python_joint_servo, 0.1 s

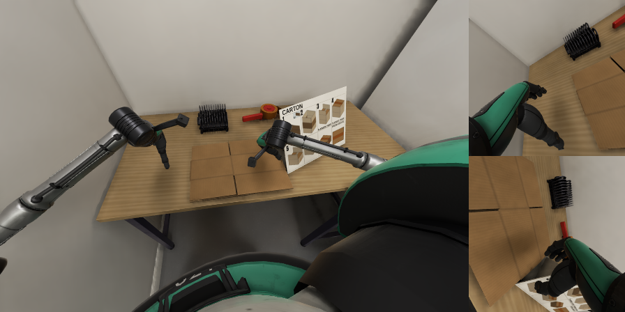R joints 12 62 -31 123 20 -82 25, 411 -339 953, -7 -52 -85, 98 14 -17, 59, tips 15 11 125, 21 85 126, 4 86 125, -12 85 122, -28 87 109. L joints 55 29 -63 105 28 -87 61, 507 46 1019, 0 0 -100, -100 0 0, 96, tips 15 12 123, 21 -106 124, 4 -106 125, -13 -107 122, -28 -104 102. Torso joints 371. Base. Camera 82 -31 1426, 60 -26 -76, -39 -92 1
right.servo_j([0.214, 1.075, -0.533, 2.152, 0.341, -1.436, 0.429])
right.gripper.move(0.059)
right.move_thumb(0.015, 0.011, 0.125)
right.move_index(0.021, 0.085, 0.126)
right.move_middle(0.004, 0.086, 0.125)
right.move_ring(-0.012, 0.085, 0.122)
right.move_little(-0.028, 0.087, 0.109)
left.servo_j([0.963, 0.509, -1.096, 1.833, 0.491, -1.516, 1.071])
left.gripper.move(0.096)
left.move_thumb(0.015, 0.012, 0.123)
left.move_index(0.021, -0.106, 0.124)
left.move_middle(0.004, -0.106, 0.125)
left.move_ring(-0.013, -0.107, 0.122)
left.move_little(-0.028, -0.104, 0.102)
torso.move(0.371)
base.move(0.000, 0.000, 0.000)

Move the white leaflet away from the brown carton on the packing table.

right.servo_j([0.314, 1.004, -0.640, 2.106, 0.227, -1.543, 0.306])
right.gripper.move(0.050)
right.move_thumb(0.015, 0.009, 0.125)
right.move_index(0.021, 0.084, 0.126)
right.move_middle(0.004, 0.085, 0.125)
